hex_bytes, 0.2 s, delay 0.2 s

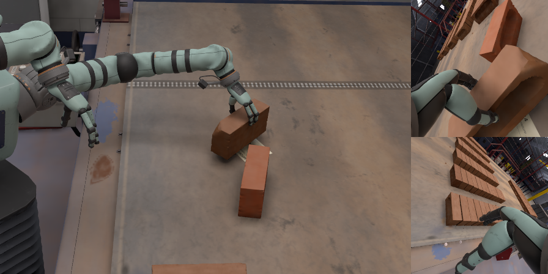R -239 723 1115, -1 100 0, 75 0 -66, 81, tips 13 -10 103, 18 89 104, 3 89 105. L 156 997 1648, 12 99 9, -75 3 66, 56, tips 15 -6 105, 17 -74 105, 3 -74 105. Camera 1111, 2 54 84, 100 -4 0

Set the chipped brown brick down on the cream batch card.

8008008008008008000008008008008008008008008008007B77F18C68197F17FB7EC800800800800800800800800800
